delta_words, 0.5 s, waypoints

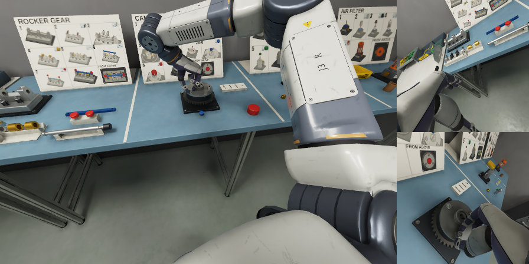R -31 303 529, 0 100 0, 90 0 43, 8, tips 14 30 125, 15 61 125, 6 45 63, -10 43 56, -22 42 51. L -522 219 17, 0 100 0, 51 0 -86, 96, tips 15 12 123, 21 -106 124, 4 -106 125, -13 -107 122, -28 -104 102. Base. Head -31 46. Camera 384, 0 72 70, 100 0 0

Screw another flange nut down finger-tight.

R away 1 ccw 60 open 2t500500500i500502500m500500501r500499501l501499501 L away 1 tipaway 0 B500500500
